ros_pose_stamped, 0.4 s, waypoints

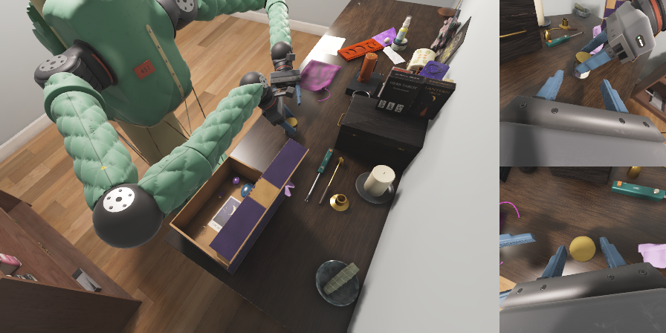R 641 114 62, 49 31 -82, 53 -85 -1, 63. L 592 186 75, 53 -76 -37, -82 -57 0, 70. Camera 895 -447 723, -36 42 -83, 84 53 -10
right_pose: {position: {x: 0.6413, y: 0.1140, z: 0.0617}, orientation: {x: -0.918, y: -0.260, z: -0.289, w: 0.085}}
right_gripper: {position: 0.0625}
left_pose: {position: {x: 0.5918, y: 0.1864, z: 0.0755}, orientation: {x: 0.734, y: -0.383, z: 0.498, w: 0.257}}
left_gripper: {position: 0.0700}

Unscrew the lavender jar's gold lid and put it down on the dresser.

right_pose: {position: {x: 0.6381, y: 0.1122, z: 0.0746}, orientation: {x: -0.926, y: -0.237, z: -0.279, w: 0.088}}
left_pose: {position: {x: 0.5915, y: 0.1864, z: 0.0757}, orientation: {x: 0.734, y: -0.383, z: 0.498, w: 0.257}}
